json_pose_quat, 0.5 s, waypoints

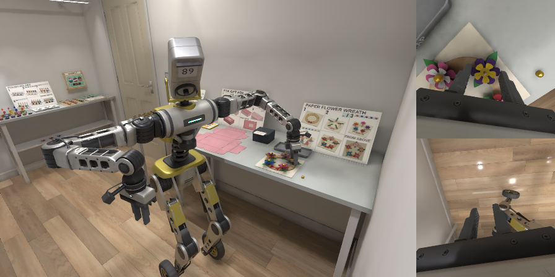R 309 -374 153, 0 0 -100, -94 -34 0, 28. L 339 500 41, 9 10 -99, 72 -69 0, 52. Base. Camera 886 -546 672, -71 57 -40, 64 77 -4
{"right": {"position": [0.309, -0.374, 0.153], "rotation": [0.001, 0.819, -0.574, 0.001], "gripper": 0.028}, "left": {"position": [0.339, 0.500, 0.041], "rotation": [0.028, -0.917, -0.393, -0.063], "gripper": 0.052}, "base": [0.000, 0.000, 0.000]}

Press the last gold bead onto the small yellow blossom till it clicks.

{"left": {"position": [0.390, 0.462, 0.064], "rotation": [0.018, -0.918, -0.394, -0.041], "gripper": 0.027}}
